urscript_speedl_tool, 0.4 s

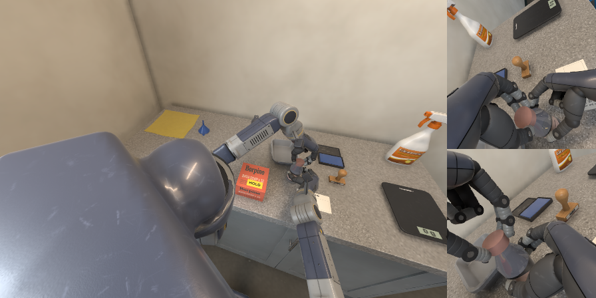R 304 549 434, -22 42 88, 97 0 25, 41, tips 16 18 124, 24 74 125, 7 74 125, -10 43 56, -22 41 51. L 302 484 437, 0 100 0, -100 0 0, 25, tips 15 -26 124, 24 -65 125, 6 -66 125, -10 -40 60, -21 -40 54. Camera 611, 0 69 72, 100 0 0

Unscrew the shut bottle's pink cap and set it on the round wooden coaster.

speedl(in_tool([0.000, 0.000, 0.000, 0.00, 0.00, 0.00]), a=5) # right
rq_move(187) # right
set_thumb([0.000, 0.000, 0.000]) # right
set_index([0.000, 0.000, 0.000]) # right
set_middle([0.000, 0.000, 0.000]) # right
set_ring([0.000, 0.000, 0.000]) # right
set_little([0.000, 0.000, 0.000]) # right
speedl(in_tool([0.000, 0.000, -0.002, 0.00, 0.01, -1.90]), a=5) # left
rq_move(229) # left
set_thumb([0.000, 0.000, 0.000]) # left
set_index([0.000, 0.000, 0.000]) # left
set_middle([0.000, 0.000, 0.000]) # left
set_ring([0.000, -0.002, -0.002]) # left
set_little([-0.001, 0.000, -0.004]) # left
